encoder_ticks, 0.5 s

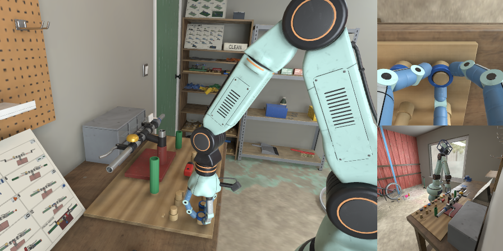R joints 17 10 134 6 28 -83, 309 -98 917, 1 0 -100, 48 88 1, 26, tips 0 -21 146, 19 11 146, -17 11 147. Torso joints 267. Base. Camera 251 492 1410, 17 -93 -34, -98 -20 5
2240,2164,3569,2112,2364,1106,26,0,-21,146,19,11,146,-17,11,147,267,0,0,2048

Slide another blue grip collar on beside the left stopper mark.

2232,2148,3555,2085,2400,1133,12,0,-3,137,-5,-3,132,6,-3,132,267,0,0,2048
